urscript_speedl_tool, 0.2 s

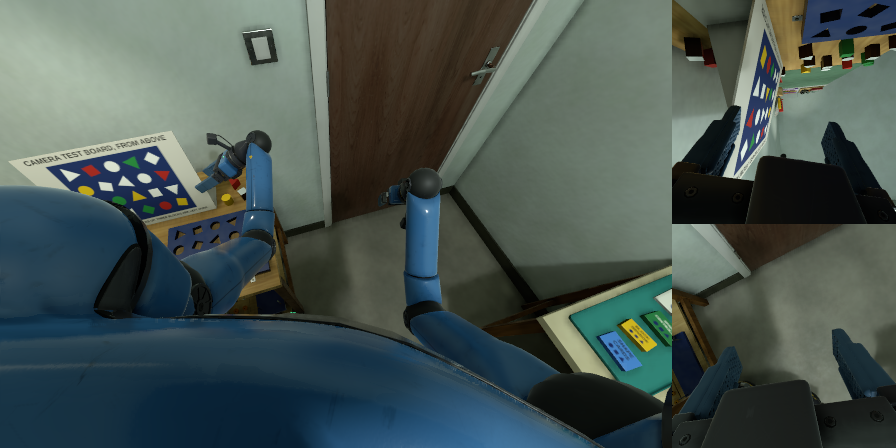R 199 606 435, -2 90 43, 100 0 4, 94. L -427 562 489, -87 42 -27, 17 -26 -95, 84. Base. Camera 1517, 0 87 50, 100 0 0

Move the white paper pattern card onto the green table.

speedl(in_tool([0.000, 0.000, 0.000, 0.00, 0.00, 0.00]), a=5) # right
rq_move(0) # right
speedl(in_tool([-0.051, -0.173, 0.018, -0.43, 0.29, -0.02]), a=5) # left
rq_move(134) # left
set_base([0.000, 0.000, 0.00])
